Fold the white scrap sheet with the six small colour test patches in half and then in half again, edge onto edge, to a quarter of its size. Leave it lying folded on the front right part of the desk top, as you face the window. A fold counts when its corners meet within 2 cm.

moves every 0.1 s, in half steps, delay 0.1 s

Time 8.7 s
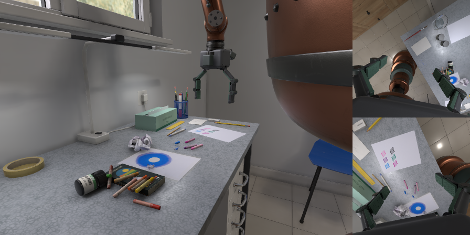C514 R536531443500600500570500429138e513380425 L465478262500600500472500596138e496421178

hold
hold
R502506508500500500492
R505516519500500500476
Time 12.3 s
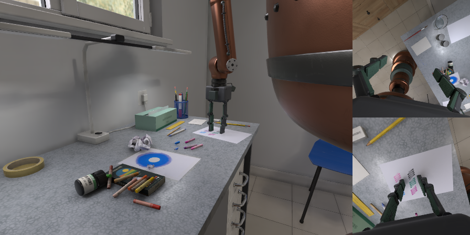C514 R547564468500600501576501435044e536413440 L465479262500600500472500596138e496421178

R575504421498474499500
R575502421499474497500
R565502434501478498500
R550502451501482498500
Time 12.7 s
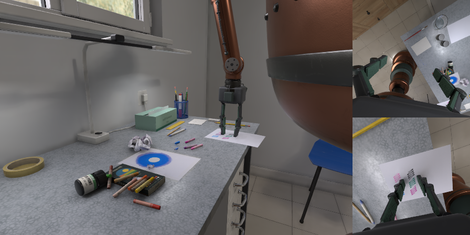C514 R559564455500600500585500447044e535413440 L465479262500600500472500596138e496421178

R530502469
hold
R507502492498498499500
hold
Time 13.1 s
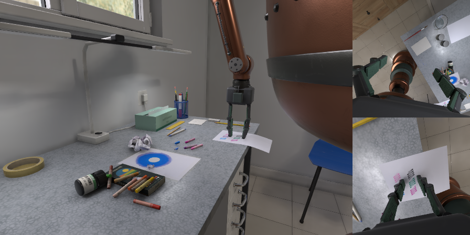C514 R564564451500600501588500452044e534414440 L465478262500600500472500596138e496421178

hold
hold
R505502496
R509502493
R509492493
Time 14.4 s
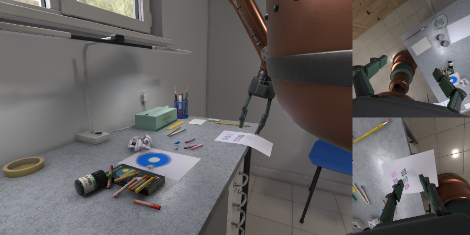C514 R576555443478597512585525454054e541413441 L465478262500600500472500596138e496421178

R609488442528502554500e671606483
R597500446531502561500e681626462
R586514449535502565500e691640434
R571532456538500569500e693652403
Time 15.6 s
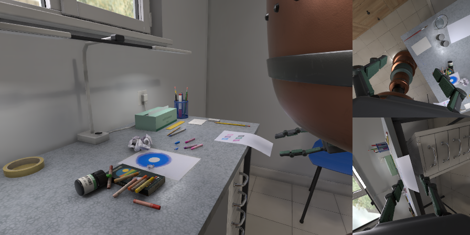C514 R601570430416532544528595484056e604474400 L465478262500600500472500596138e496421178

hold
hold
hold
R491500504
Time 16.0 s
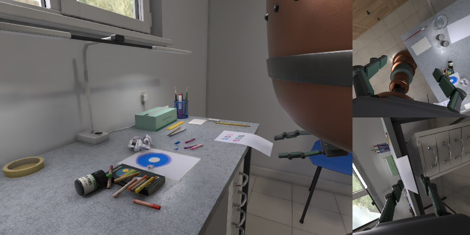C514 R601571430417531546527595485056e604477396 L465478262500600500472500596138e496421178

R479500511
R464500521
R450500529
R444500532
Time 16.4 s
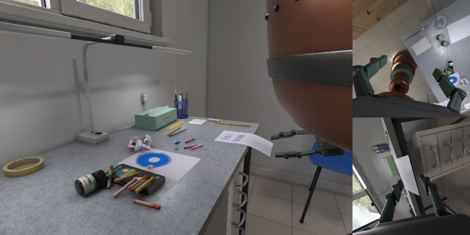C514 R597571432417531546527595485056e603476399 L465478262500600500472500596138e496421178

R440498534
R440498534
R443498533
R453500528
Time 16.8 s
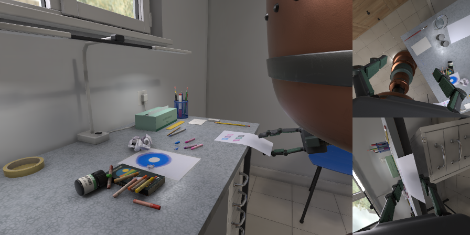C514 R587571438417531546527595485056e598473406 L465478262500600500472500596138e496421178

R467498520500500500487
R479496511
R490494506500500500476
R496490502
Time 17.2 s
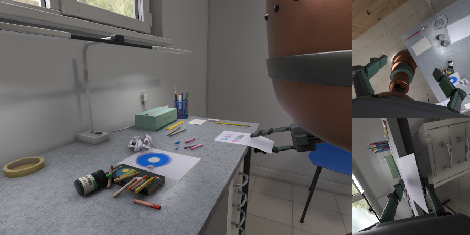C514 R582571441417531546527595485043e595471411 L465478262500600500472500596138e496421178

R499490502500498500478
R497488501
R497490501500500500483
R497488501
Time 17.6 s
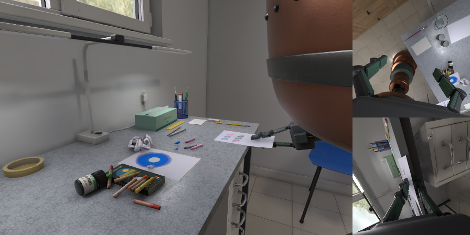C514 R581569441417531545527595485016e594470412 L465478262500600500472500596138e496421178

R499490502500500500487
R499492502
R499494502
hold
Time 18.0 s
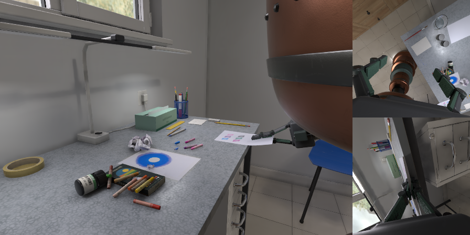C514 R581568442417531546527595485001e594468414 L465478262500600500472500596138e496421178

hold
hold
hold
R495486504496500491500
R489470507489500479500
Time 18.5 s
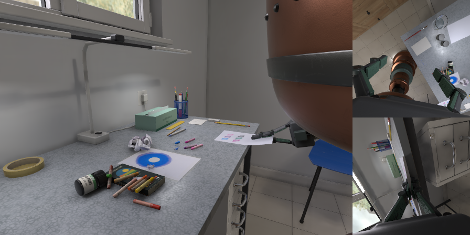C514 R581568442417531545527595485001e594468414 L465478262500600500472500596138e496421178

R479448515480500463500e429376607
R470432519473498451500
R462422521468498444500
R459418522467498438500
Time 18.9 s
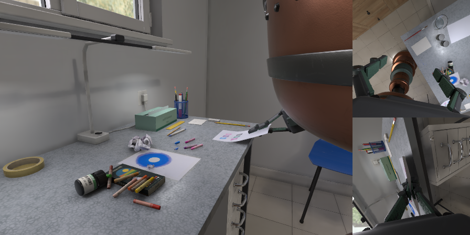C514 R577560444425552542545586475001e586452428 L465478262500600500472500596138e496421178

R456420523467498438500
R455420524467498438500
R451420527466498440500
R448418529464500439500
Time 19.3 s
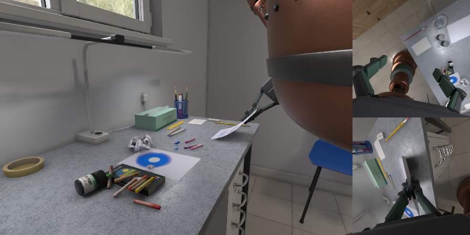C514 R570548448448580529570560461001e559424441 L465479262500600500472500596138e496421178

R444418532465500437500
R441420532465500437500
R442428531466500440500
R445440530468500441500
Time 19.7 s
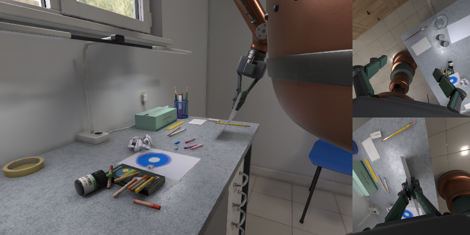C514 R560535452478597511585525453001e530398437 L465479262500600500472500596138e496421178

R446464533472500449500
R446490535481498458500
R452518534492498481500
R459540529506500506500
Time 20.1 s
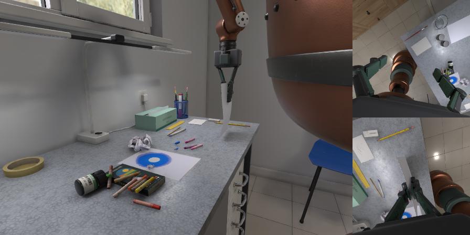C514 R551530457506600496588493452001e516386429 L465479262500600500472500596138e496421178

R468546518516500528500
R477544512524500542500
R486538508529500550500
R490538508533502554500
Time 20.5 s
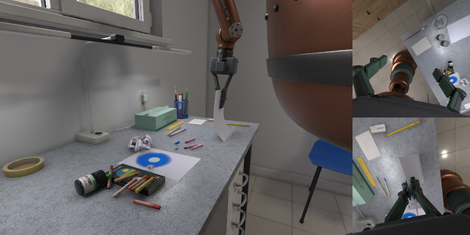C514 R546537460491600503587509452001e520390432 L465478262500600500472500596138e496421178

R496542507535502558500
R501544505536502561500
R506548501538500562500
R509550496538500562500
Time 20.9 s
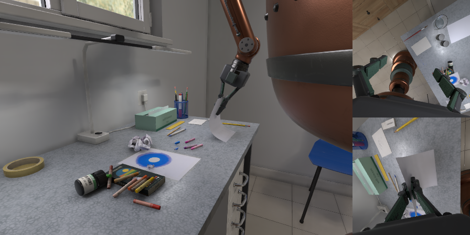C514 R545544461460590520578544457001e530402438 L465478262500600500472500596138e496421178

R514554492536500561500
R517560487535502563500
R520558486532502556500
R521548485524502545500
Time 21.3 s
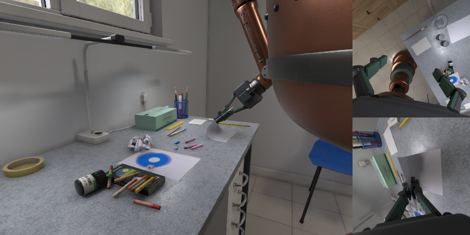C514 R547553460434566535558575468001e551424441 L465478262500600500472500596138e496421178

R514530488517500531500
R508516491
R502506497503500507500
hold
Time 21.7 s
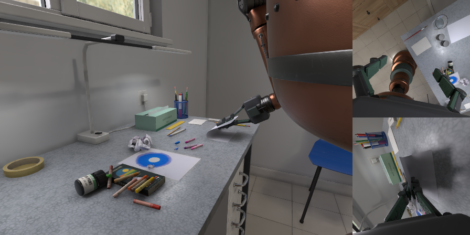C514 R549558459424550541544587476001e566442437 L465478262500600500472500596138e496421178

hold
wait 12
R495506501502500501500
R490512506502500504500
R487520506
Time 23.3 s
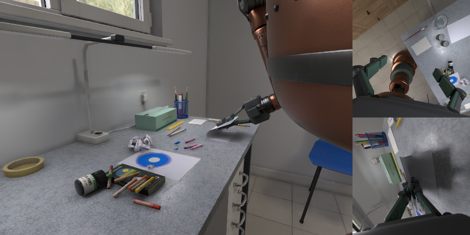C514 R549558459424550541544587476001e566442437 L465478262500600500472500596138e496421178

R487526506502500504500
R491528504502500504500
R496528500
R501522498
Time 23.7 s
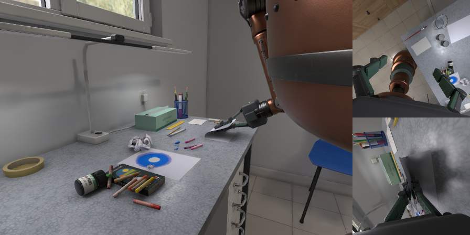C514 R547562460423548542542588477001e567447435 L465478262500600500472500596138e496421178

R504514498500500500510
R503504499499500497507
R500496500498500496520
R496488502497502493500
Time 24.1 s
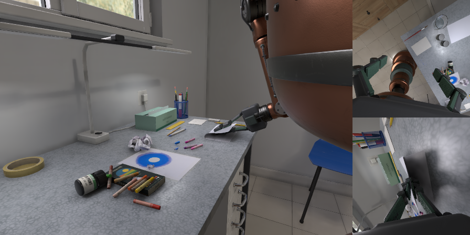C514 R548565460422547542541588478007e569450434 L465478262500600500472500596138e496421178

R492482505497500493529
R490480506497500493500
R489480507495500492530
R488480509494500490500
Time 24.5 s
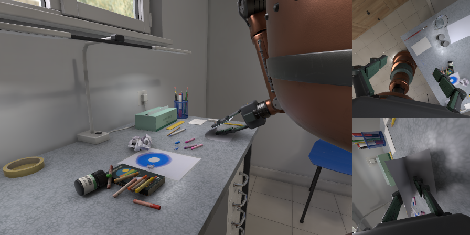C514 R547563460424550542544587476032e566445436 L465478262500600500472500596138e496421178

R485482510493500489527
R482484510492500486500
R479486511491500483524
R476486513491500483500
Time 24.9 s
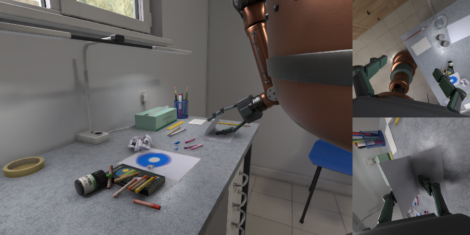C514 R545560461427555540548583473063e561439438 L465478262500600500472500596138e496421178

R475486515490500482526
R472490516490500482500
R472494516489500479521
R468500518486500473500
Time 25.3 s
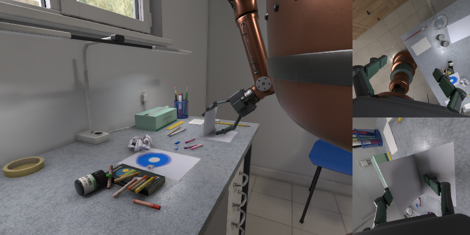C514 R540558464433565537557576468098e553431441 L465478262500600500472500596138e496421178

R465506519483500466517
R462512521479500462500
R462518521478498459513
R468522518476500458500
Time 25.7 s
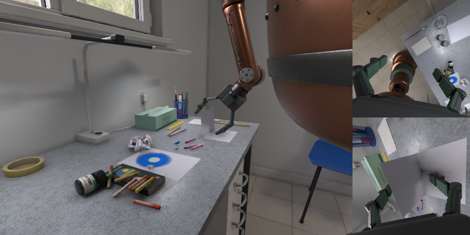C514 R535558467445578530568562462123e543422441 L465478262500600500472500596138e496421178

R472524516477500456505
R476528513477500456500
R479528511478500459500
R486524508481500465500
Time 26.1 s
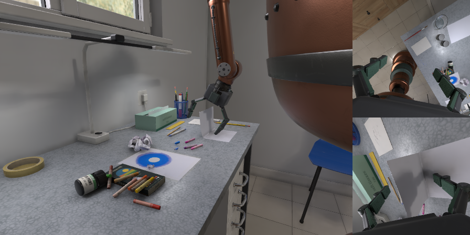C514 R530563469466592519581539456135e534415440 L465478262500600500472500596138e496421178

R492520505487500476500
R496512502
R499506502497500493500
hold
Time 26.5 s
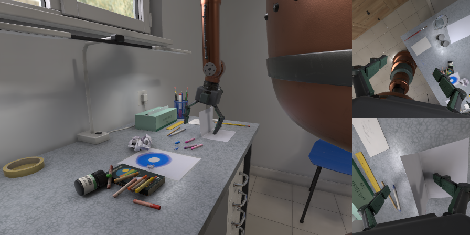C514 R528566471481598510586521453135e532415440 L465478262500600500472500596138e496421178

hold
hold
hold
hold
R500490500
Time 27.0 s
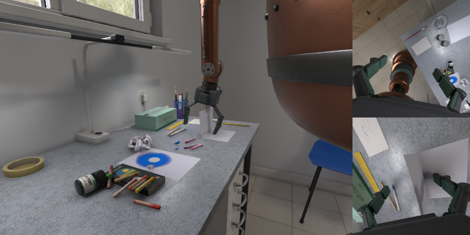C514 R528566471483598509586520453135e532415440 L465478262500600500472500596138e496421178

R504482498
R518482490499500497500
R535490481497500493500
R551500472494500490500
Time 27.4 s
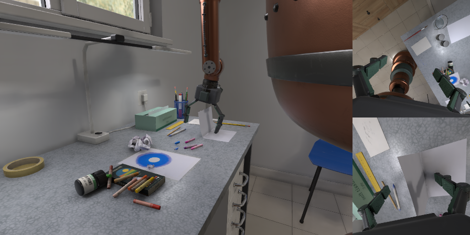C514 R529564470483598509586519453135e531413439 L465478262500600500472500596138e496421178

R558508469493500489500
R549516473
R536520479497500493500
R519520488
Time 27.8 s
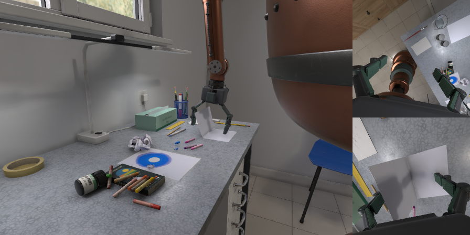C514 R537565466488599506587513452135e532413440 L465478262500600500472500596138e496421178

R510516494
hold
hold
hold
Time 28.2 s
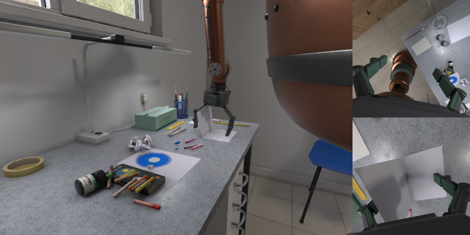C514 R539567464490599506587511452135e532415440 L465478262500600500472500596138e496421178

hold
hold
R504496498501500503487
R510492494502500504473
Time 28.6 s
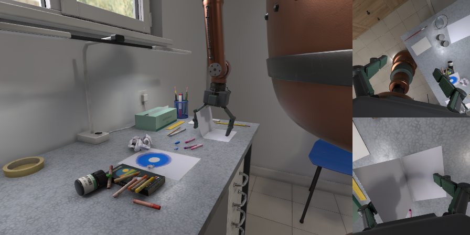C514 R539568464491599506587511452135e532416440 L465479262500600500472500596138e496421178

R515488490501500505500
R516488489501500505466
R518488490503500507500
R519488488503500507490
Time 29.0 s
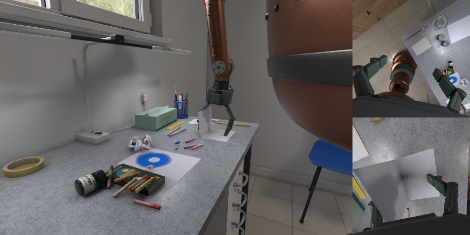C514 R542566463489599506587512452106e532414440 L465479262500600500472500596138e496421178

R521490489505500508490
R521490489505500508490
R521494489502500504490
R518496490500500500490
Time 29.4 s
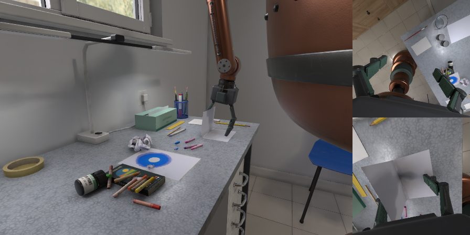C514 R545564461486599508586517452086e533413440 L465478262500600500472500596138e496421178

R514500492496500495490
R510502494493500491490
R501504498492500486490
R497506501490500482490
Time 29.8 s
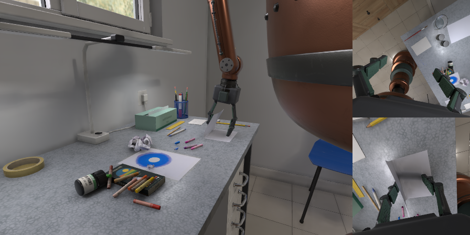C514 R547564460489599506587513452074e533413440 L465478262500600500472500596138e496421178

R493506500489500479500
R496508500487500478506
R499510497488500481500
R504508498490500485519
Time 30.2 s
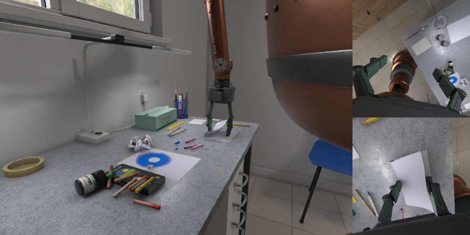C514 R547564460500600500588500452066e532412439 L465479262500600500472500596138e496421178

R509508496
R513512494497500493530
R521514489e499514502
R523516486498502496533e487516499
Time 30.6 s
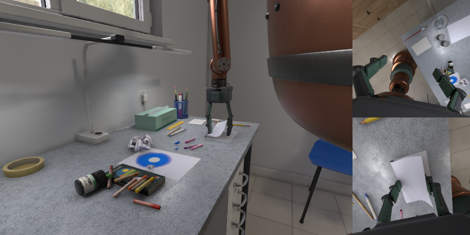C514 R547564460504600498588495452072e536412440 L465479262500600500472500596138e496421178

R523514486e487516499
R517510487e491512499
R513500489499500497500e496502500
R506490494
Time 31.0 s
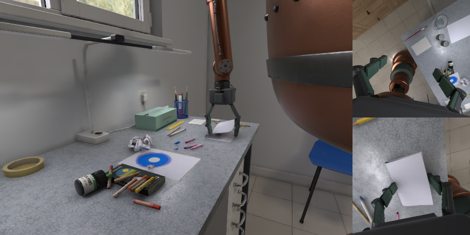C514 R550566459505600497587495452102e534413440 L465479262500600500472500596138e496422178

R503478495
R501466498500500500490
R499456497501500503500
R498452499501500503476
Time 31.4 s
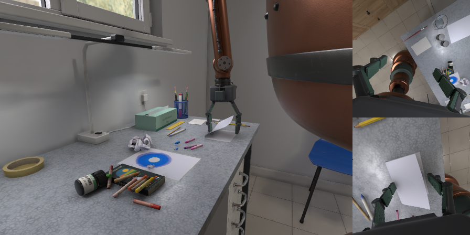C514 R551562458505600497587494452102e533411440 L465478262500600500472500596138e496421178

R493452500501500505500
R491452504502500504463
R485450505501500505500
R483450509503500507472
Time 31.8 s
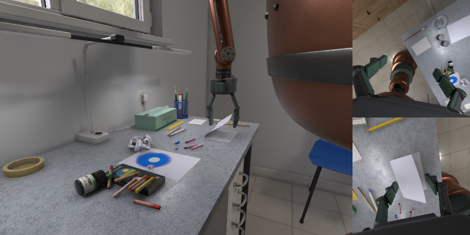C514 R550554459503600499588497452084e530404438 L465478262500600500472500596138e496421178

R484458507
R490470506
R493482503
hold
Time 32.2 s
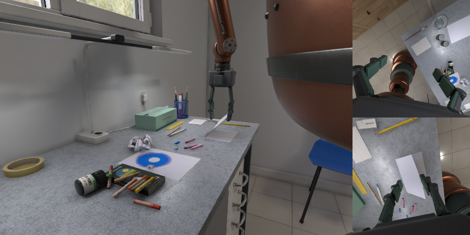C514 R547548460500600500588499452060e526398436 L465478262500600500472500596138e496421178

hold
hold
R508496495500500500506
R517490491500500500511
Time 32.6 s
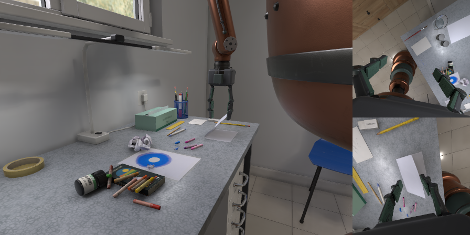C514 R547547460500600500588500452060e525397436 L465478262500600500472500596138e496421178

R522476487
R522460487500502500496
R514448492500510500500
R501446498500522500484
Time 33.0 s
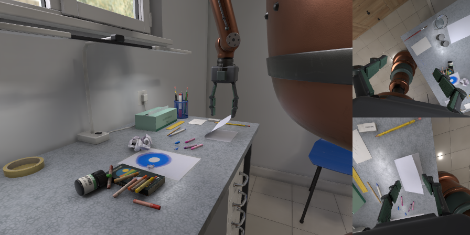C514 R550543459500600500587500451070e524395435 L465478262500600500472500596138e496421178

R487462506500548500500
R479478511500572500487
R472492516500588500500
R468498518500596500490
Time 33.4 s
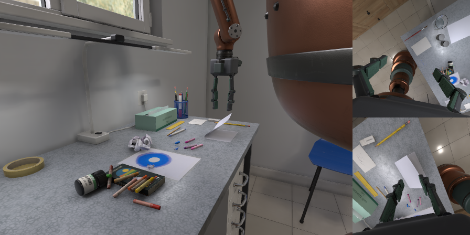C514 R548537459500600500571500430048e520390432 L465478262500600500472500596138e496421178

R469502517500598500500
R472508516499598502493
R477520514499598502500
R480532514499598502494
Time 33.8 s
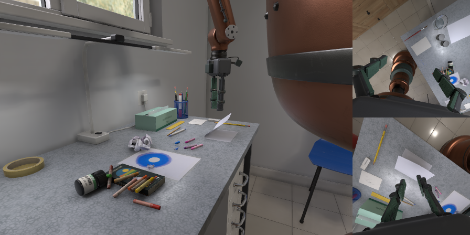C514 R543538462500600500524500403037e520390432 L465478262500600500472500596138e496421178

R481544512498598499500
R482550510498594499497
R488546509500578500500
R491536507500558500500
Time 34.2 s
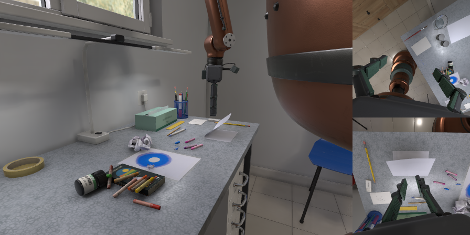C514 R540545464500600499471499404030e523394434 L465478262500600500472500596138e496421178

R495520504500534500500
hold
hold
R500500500
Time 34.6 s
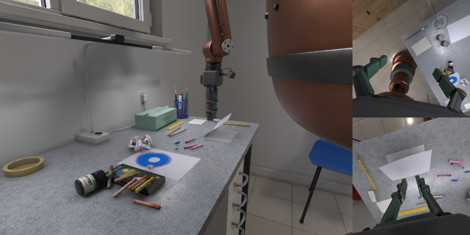C514 R539549465500600499453499412030e526398436 L465478262500600500472500596138e496421178

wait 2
R497510501
R496520502
R492536505
R491548507
